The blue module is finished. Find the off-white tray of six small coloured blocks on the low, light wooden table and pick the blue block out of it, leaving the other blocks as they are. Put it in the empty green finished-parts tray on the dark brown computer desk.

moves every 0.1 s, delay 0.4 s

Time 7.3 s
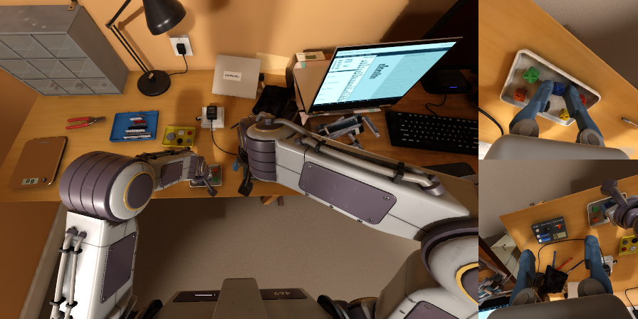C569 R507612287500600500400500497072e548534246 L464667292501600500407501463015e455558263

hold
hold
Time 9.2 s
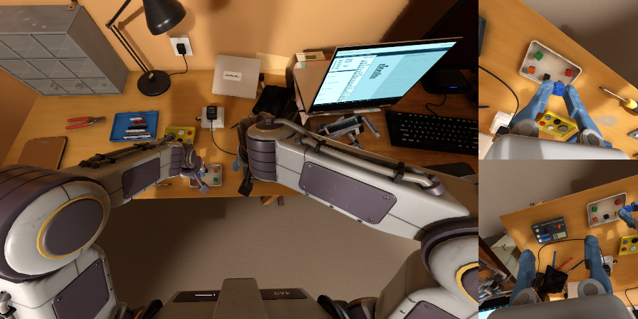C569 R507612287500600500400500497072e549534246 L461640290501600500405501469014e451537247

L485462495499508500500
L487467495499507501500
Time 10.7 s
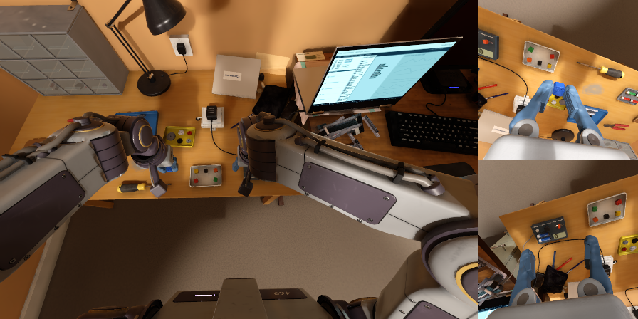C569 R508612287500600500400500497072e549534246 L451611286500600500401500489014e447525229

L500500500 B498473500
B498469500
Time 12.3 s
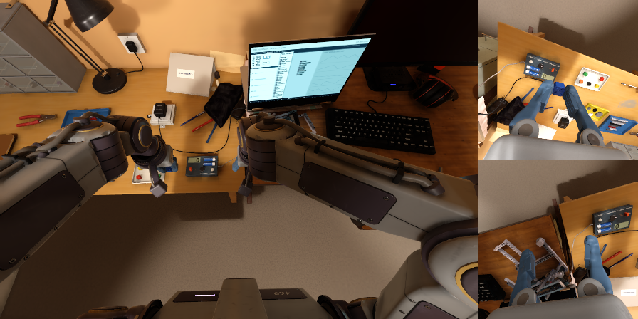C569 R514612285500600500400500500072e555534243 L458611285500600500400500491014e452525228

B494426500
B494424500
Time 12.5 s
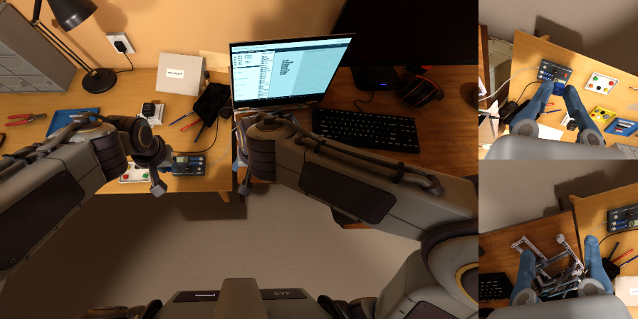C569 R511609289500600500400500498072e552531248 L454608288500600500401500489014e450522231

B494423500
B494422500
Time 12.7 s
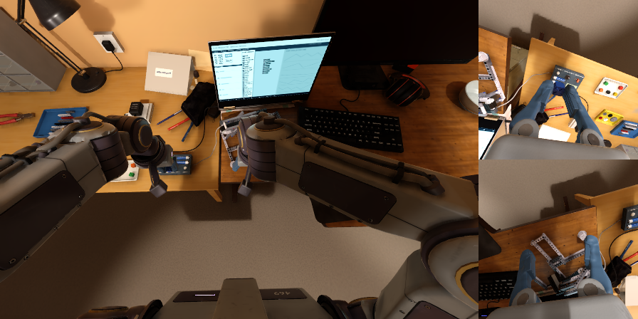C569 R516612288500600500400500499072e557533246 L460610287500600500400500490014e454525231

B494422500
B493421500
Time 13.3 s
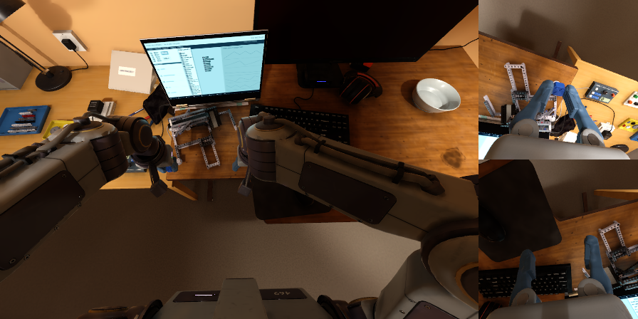C568 R516613287500600500400500498072e557535246 L459612285500600500401500489014e455526228

B494420500
B493421500
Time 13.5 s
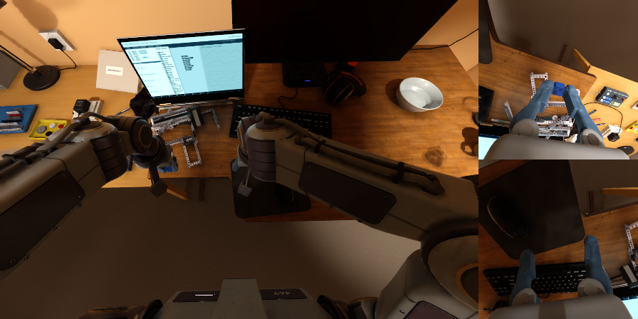C568 R514609285500600500400500499072e555531243 L458607284500600500400500490014e453522227

B493422500
B494423500
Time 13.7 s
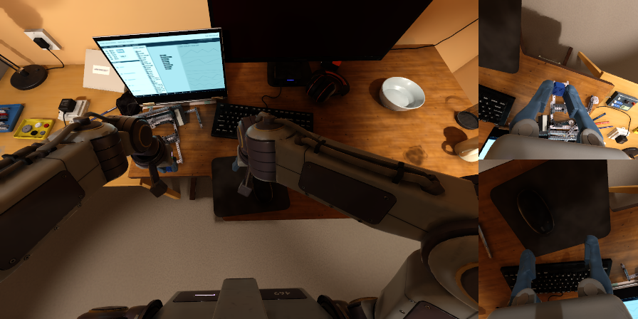C570 R518613285500600500400500497072e559535244 L461611283500600500401500488014e457526226

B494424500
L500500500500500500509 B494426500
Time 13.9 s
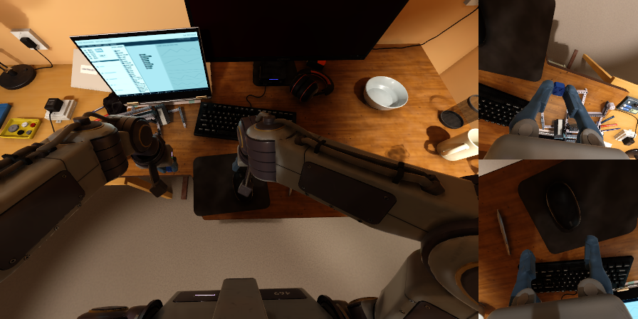C569 R514614286500600500400500499072e554536244 L457612285500600500400500491014e452527228

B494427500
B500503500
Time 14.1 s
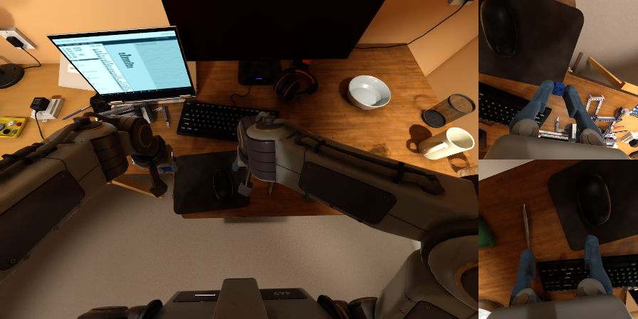C569 R515612287500600500400500498072e556534245 L459610285500600500401500489000e454525228

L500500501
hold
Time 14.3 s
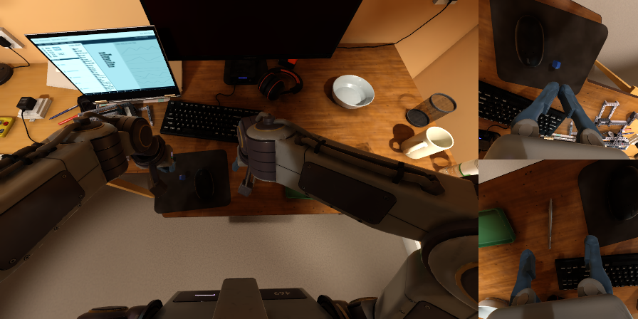C569 R515612287500600500400500498072e556534245 L459611285500600500401500489000e454526228

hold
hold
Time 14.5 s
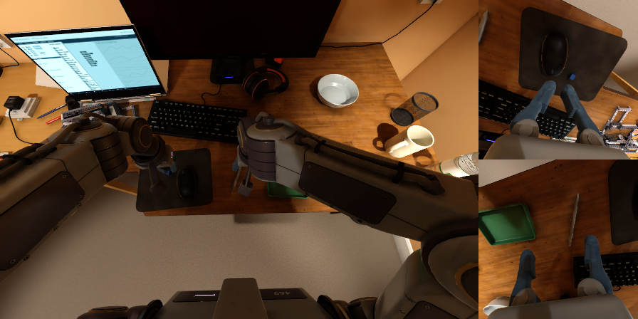C568 R512609285501600500400501499072e548531244 L455609284501600500400501490008e445522227

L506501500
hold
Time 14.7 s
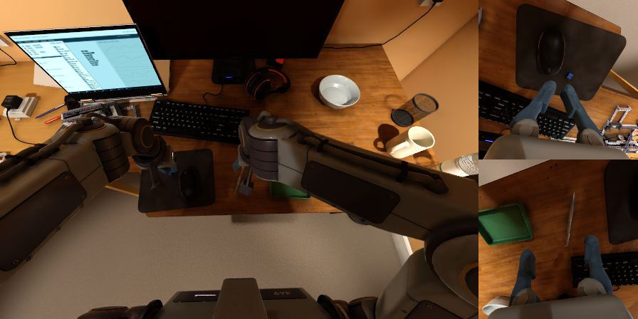C569 R498611288498600500400498496072e546533247 L442609286498600500401498487008e444524228

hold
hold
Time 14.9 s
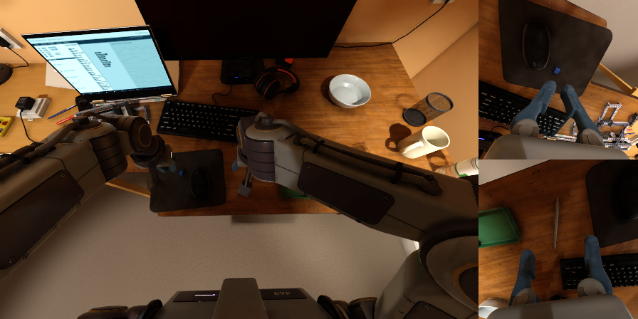C569 R515609288501600500400501499072e554531246 L459608287501600500400501490008e451522230

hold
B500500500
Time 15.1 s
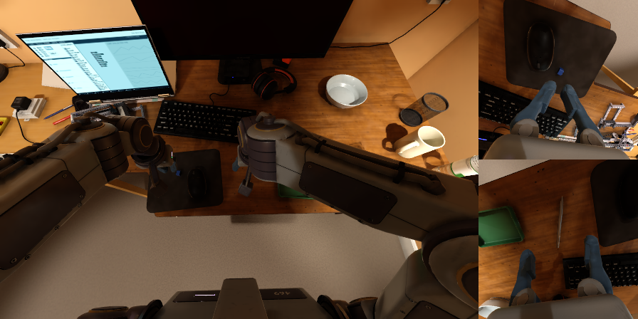C569 R505612287500600500400500498072e547534246 L448610286500600500401500489008e445525229

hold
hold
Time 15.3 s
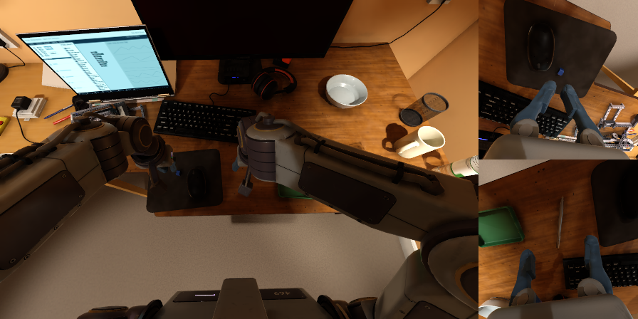C569 R506612287500600500400500498072e547534246 L450611286500600500401500489008e445525229

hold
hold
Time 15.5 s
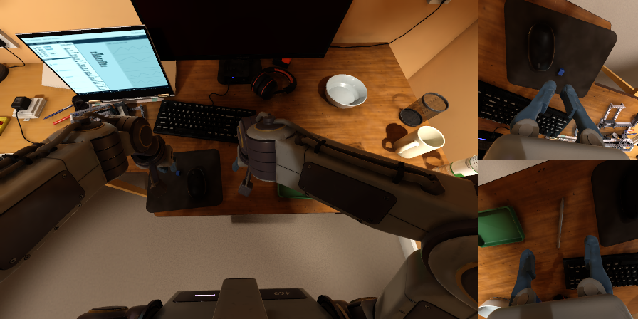C569 R506612287500600500400500498072e547534246 L449610286500600500401500489008e445525229

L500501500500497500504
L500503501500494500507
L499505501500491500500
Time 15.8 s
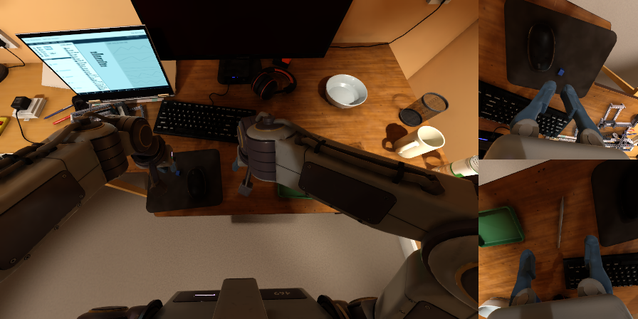C569 R506612287500600500400500498072e547534246 L449610286500600500401500489008e445525229

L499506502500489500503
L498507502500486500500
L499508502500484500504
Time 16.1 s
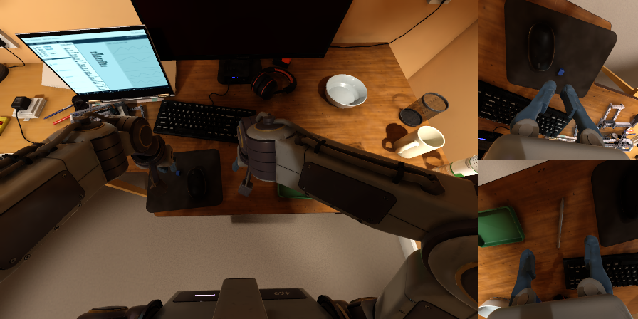C569 R506612287500600500400500498072e547534246 L449611286500600500401500487015e444525229

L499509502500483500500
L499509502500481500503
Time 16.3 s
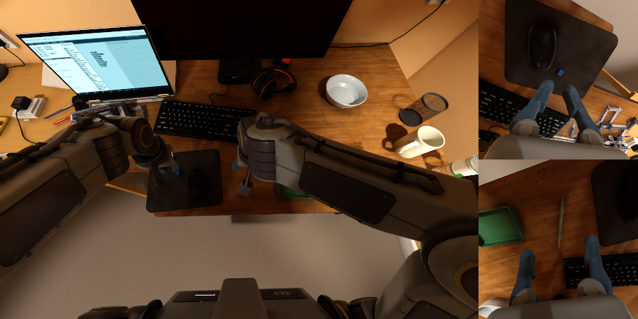C569 R506612287500600500400500498072e547534246 L449612286500600500402500481018e444525230

L498509503500480500500
L498510503500479500504
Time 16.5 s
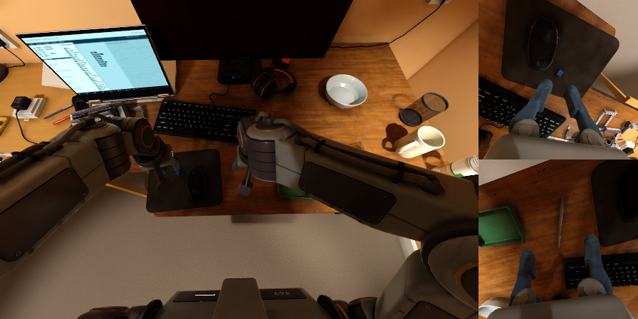C569 R506612287500600500400500498072e547534246 L449613286500600500404500472022e443526231

L498511503500479500500
L498511502501478500500
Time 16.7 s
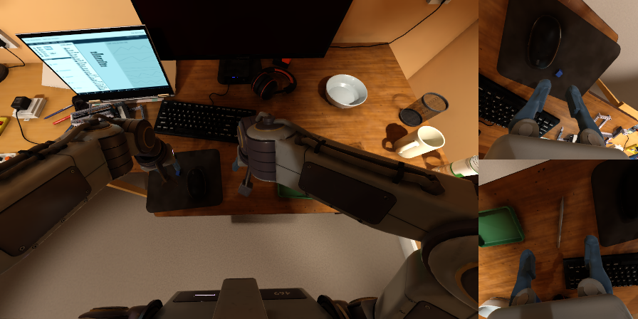C569 R506612287500600500400500498072e547534246 L449615287500600500407500462024e443526232

L498511502501477500500
L498511502501477500500
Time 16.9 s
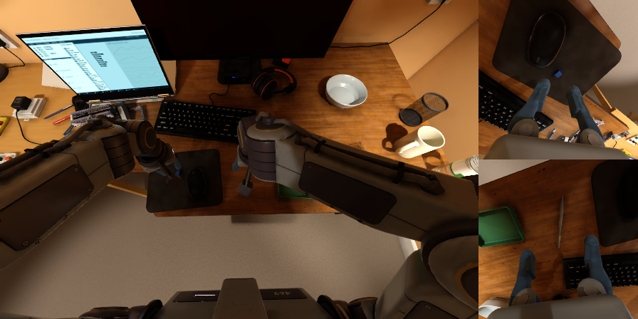C569 R506612287500600500400500498072e547534246 L448616287500600499413500451028e442527233

L498511503500477500500
L498511502500477500505
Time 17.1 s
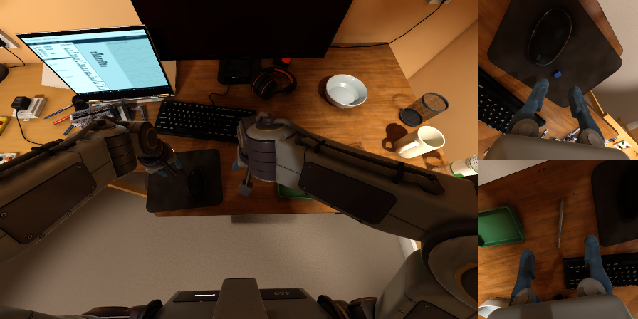C569 R506612287500600500400500498072e547534246 L448618288500600500420500440028e441528235

L498511502500478500500
L498511502500478500500
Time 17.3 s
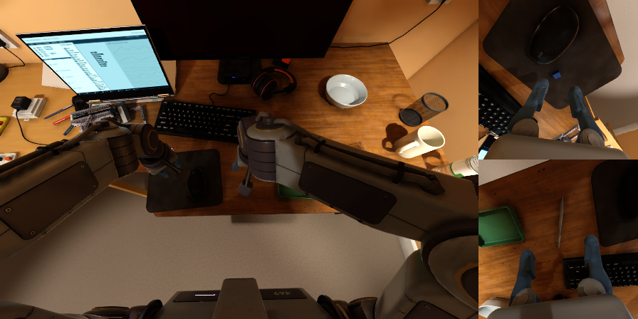C569 R506612287500600500400500498072e547534246 L448620288500600500429500430028e440529236

L498510502500479500496
L497510502500480500500
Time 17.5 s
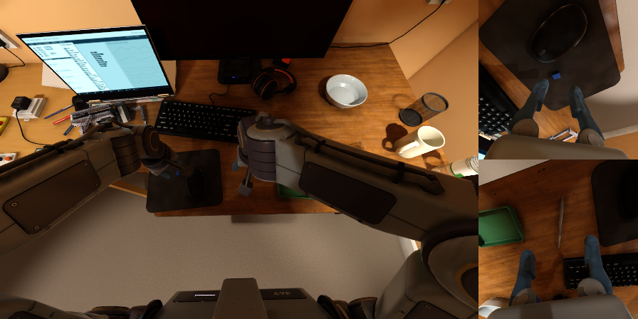C569 R506612287500600500400500498072e547534246 L447622289500600500439500421028e439529238

L498510502500482500500
L498509502500483500507
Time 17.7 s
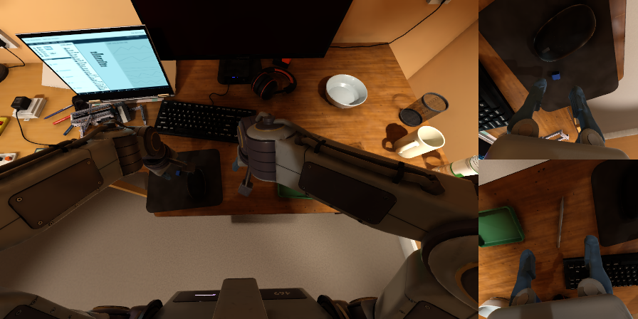C569 R506612287500600500400500498072e547534246 L447624289500600500450500414033e438530239

L499508502501484500500
L499507502501486500500
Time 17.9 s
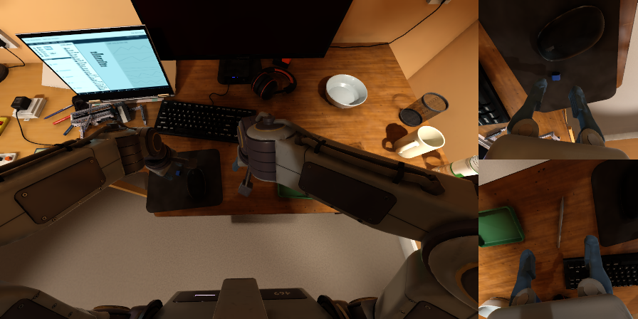C569 R506612287500600500400500498072e547534246 L447626289500600500461500408033e437531240

L499506501500488500500
L499505501500490500500
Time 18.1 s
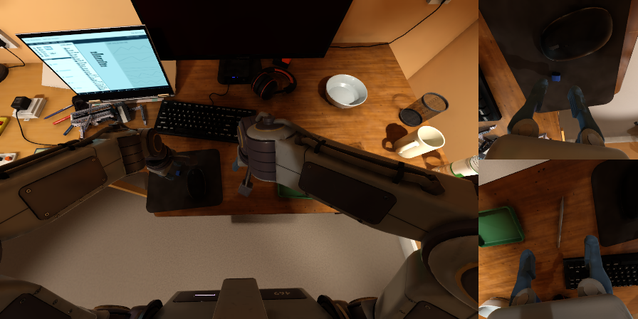C569 R506612287500600500400500498072e547534246 L446627290500600500470500405030e436532242

hold
hold
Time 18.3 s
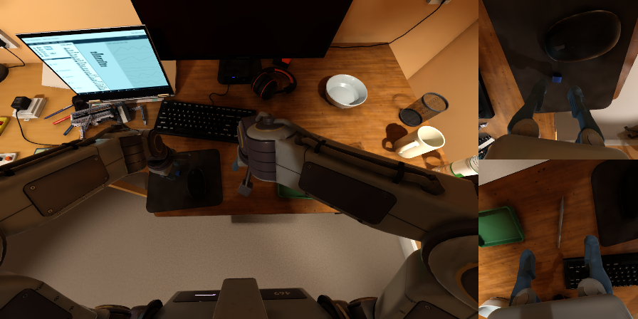C569 R506612287500600500400500498072e547534246 L446629290500600500479500402030e435533242

hold
hold
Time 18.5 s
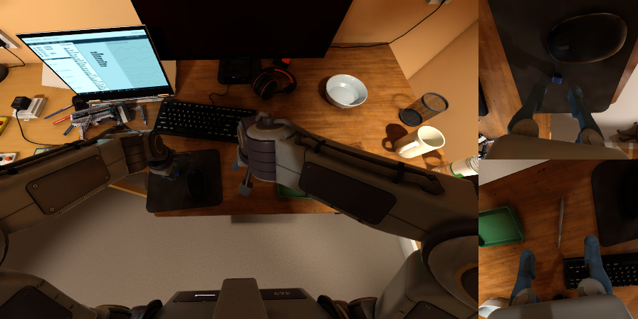C569 R506612287500600500400500498072e547534246 L446630290500600500485500401030e435534243

L500501500
L500503500
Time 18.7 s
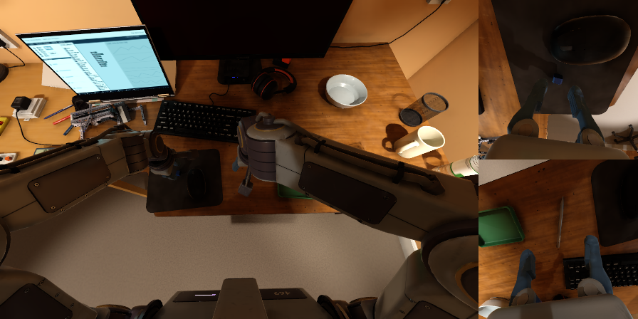C569 R506612287500600500400500498072e547534246 L446630290500600500488500401030e435534243

L500505500
L499506500
L499506500
L500507500
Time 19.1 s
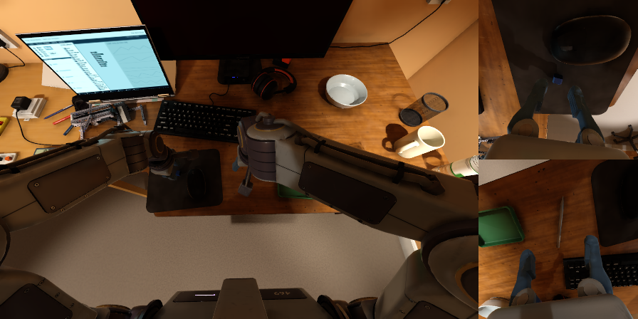C569 R506612287500600500400500498072e547534246 L446630290500600500488500401030e435534244

L500507500
L500507500
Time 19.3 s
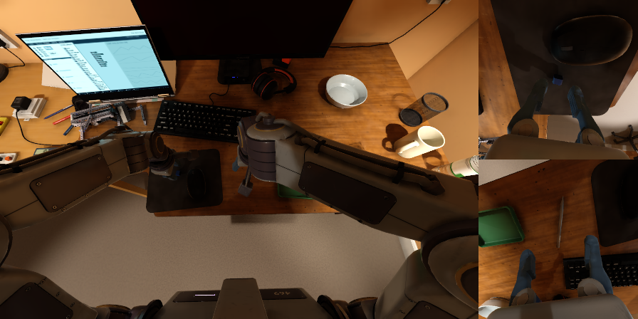C569 R506612287500600500400500498072e547534246 L446631290500600500488500401030e435534244

L500507500
L500507500
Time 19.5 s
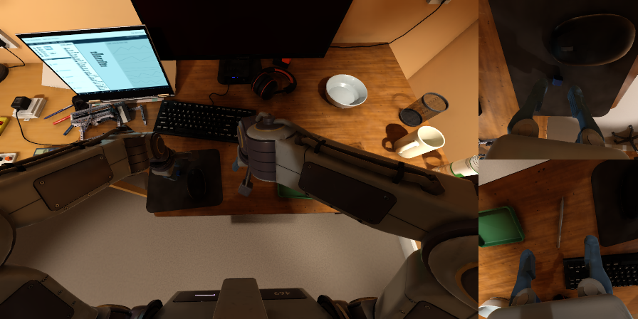C569 R506612287500600500400500498072e547534246 L446632290500600500488500401030e435535245

L500507500
L500507500
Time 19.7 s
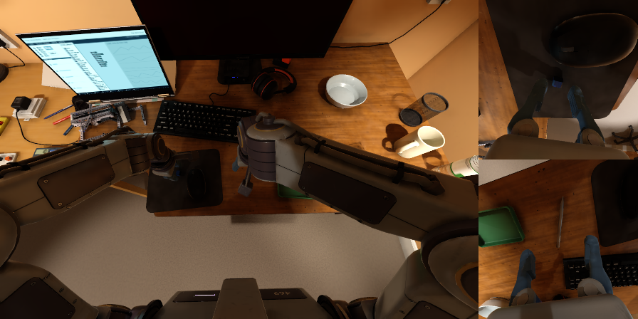C569 R506612287500600500400500498072e547534246 L446633290500600500488500401030e435535246

L500507500
L500507500
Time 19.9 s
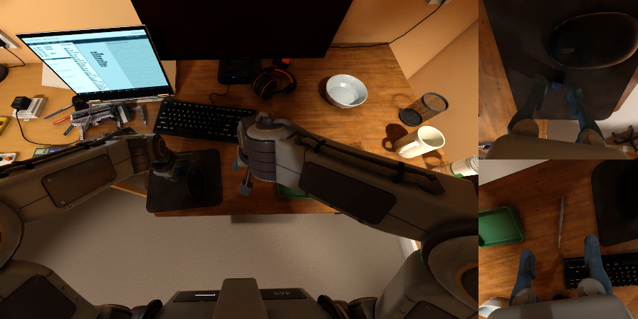C569 R506612287500600500400500498072e547534246 L446634290500600500488500401030e435536246

L500507501
L500506501
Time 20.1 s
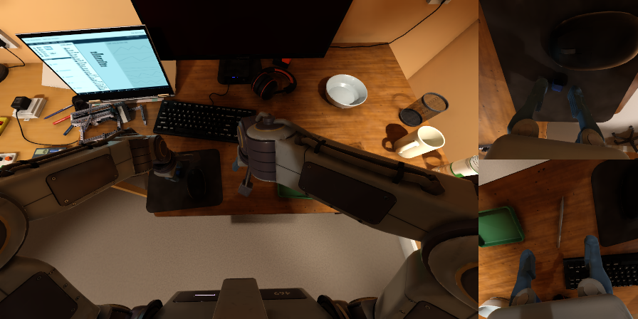C569 R506612287500600500400500498072e547534246 L446636290500600500488500401030e435537247

hold
hold
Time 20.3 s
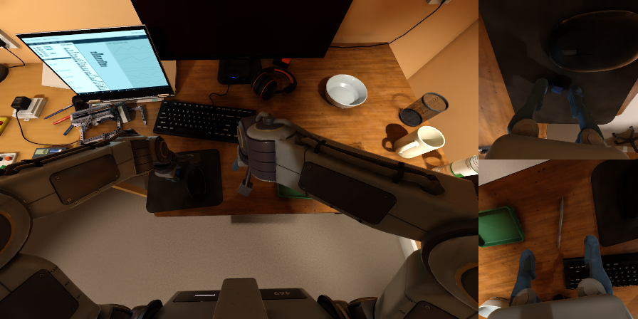C569 R506612287500600500400500498072e547534246 L446637290500600500488500401030e435537248

hold
L500500500500499501482
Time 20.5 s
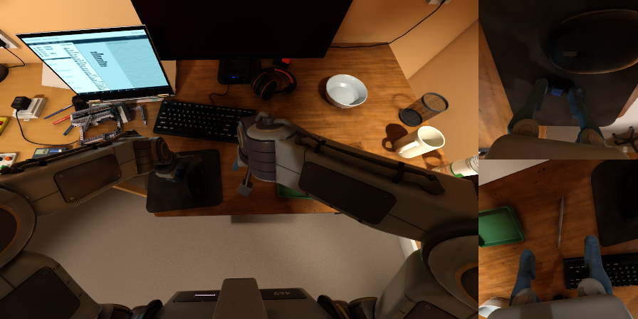C569 R506612287500600500400500498072e547534246 L446638290500600500488500401030e435538248

hold
hold
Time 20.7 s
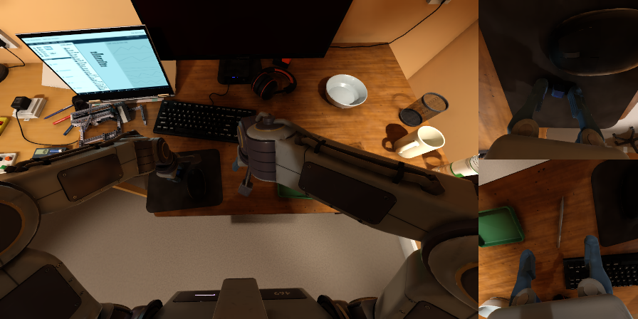C569 R506612287500600500400500498072e547534246 L446639291500600500488500401030e435538249

hold
hold
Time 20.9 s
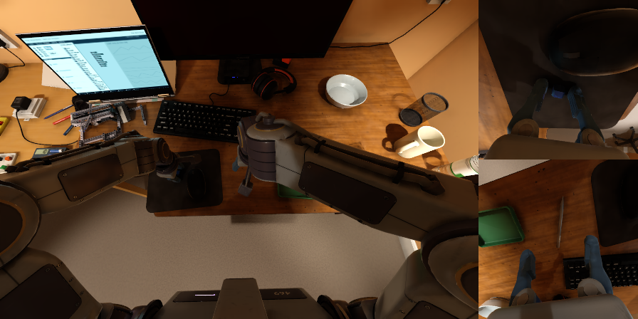C569 R506612287500600500400500498072e547534246 L446639291500600500488500401029e435538249

hold
L500496500500500499496
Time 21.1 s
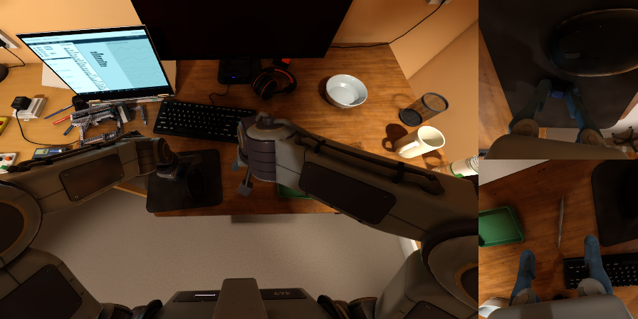C569 R506612287500600500400500498072e547534246 L446639291499600500489500401015e435538249

L501491500
L501485500
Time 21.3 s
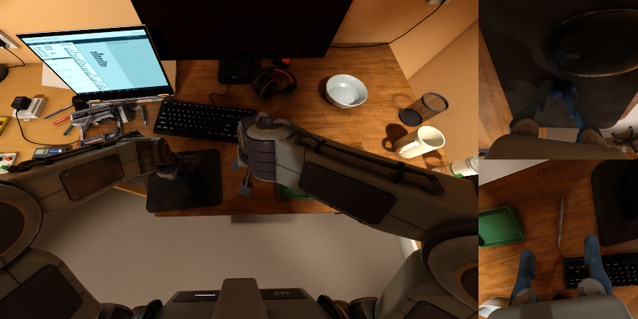C569 R506612287500600500400500498072e547534246 L446639291499600500489500401015e435538249

L501481501
L500478501
L499476501
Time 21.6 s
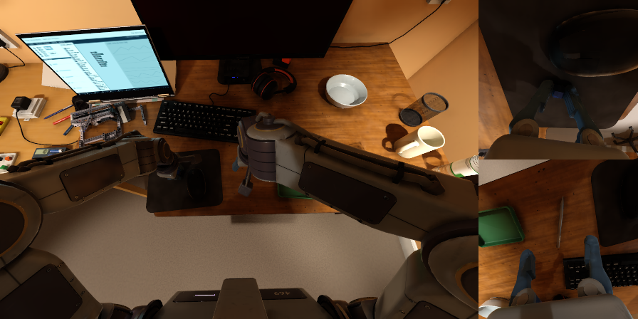C569 R506612287500600500400500498072e547534246 L446638291500600500489500401015e435538248

L499476500
L499478500
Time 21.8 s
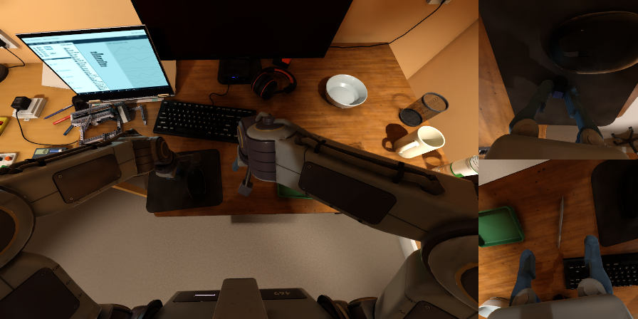C569 R506612287500600500400500498072e547534246 L446635291500600501489501401015e435536246

L500481500
L500485500
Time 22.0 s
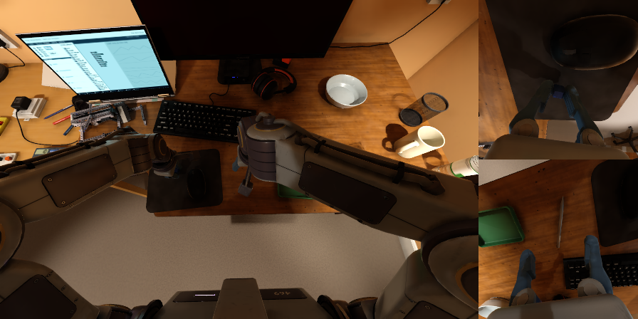C569 R506612287500600500400500498072e547534246 L446632291500600501489501401015e435534244

L500490500
hold
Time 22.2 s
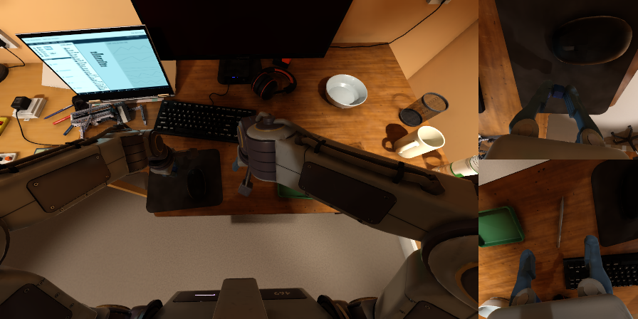C569 R506612287500600500400500498072e547534246 L446627291500600501489501401015e435533242

hold
hold
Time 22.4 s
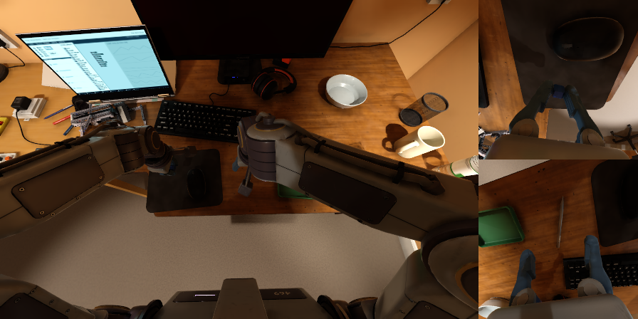C569 R506612287500600500400500498072e547534246 L446624291500600501489501401015e435531240

hold
B499495500
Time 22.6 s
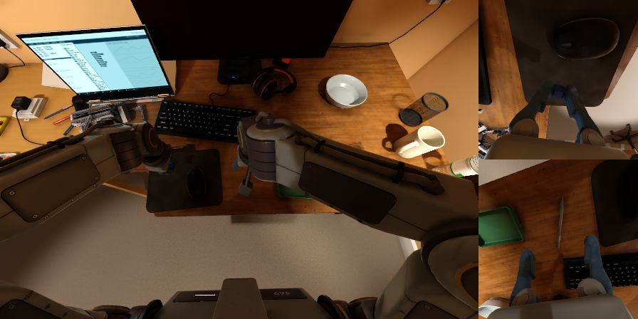C569 R506612287500600500400500498072e547534246 L446623291500600500489500401015e435531239

B498486500
B497476500
